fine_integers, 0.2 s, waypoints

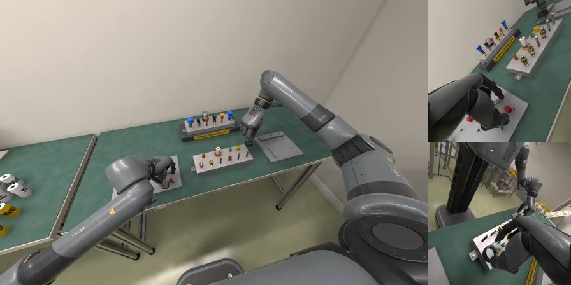R 544 -283 102, -2 3 -100, -47 88 3, 16, tips 16 23 124, 25 66 125, 6 44 66, -13 41 58. L 466 83 42, 3 -2 -100, -93 38 -4, 17, tips 17 -23 124, 26 -70 125, 6 -43 75, -13 -40 66. Base. Head -14 45. Camera 130 -19 533, 69 -17 -71, -24 -97 0
54381,-28279,10165,7653,-30284,-480,1585,1593,2276,12361,2525,6613,12484,560,4409,6556,-1332,4053,5797,46600,8350,4210,-17447,25927,-538,1742,1715,-2283,12372,2562,-7008,12491,560,-4341,7529,-1310,-4015,6640,0,0,0,-2386,7838

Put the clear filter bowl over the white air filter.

54559,-24214,10948,9998,-29567,-458,123,1828,3404,12159,2428,5553,12201,560,4410,6347,-1329,4137,5666,46552,8338,4270,-17393,25947,-634,1791,1707,-2311,12370,2557,-6959,12409,560,-4344,7558,-1310,-4017,6560,7,1,7,-2381,7839
